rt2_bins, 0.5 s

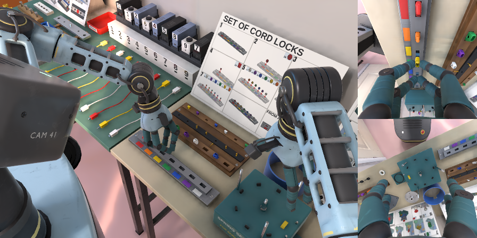R 471 56 249, 0 0 -100, 0 100 0, 112, tips 19 -66 131, 19 66 131, -19 66 131, -19 -66 131. L 338 346 67, 13 -32 -94, 93 37 0, 4, tips 19 10 131, 19 -10 131, -19 -5 131, -19 6 131. Base. Camera 158 -196 791, 26 63 -73, 92 -40 -2

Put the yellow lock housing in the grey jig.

0 128 128 128 128 128 128 0 128 128 128 128 128 128 128 128 128 128 128 128 128 128 115 128 128 128 255 128 128 128 128 128 128 128 128 128 128 128 128 128 128 128
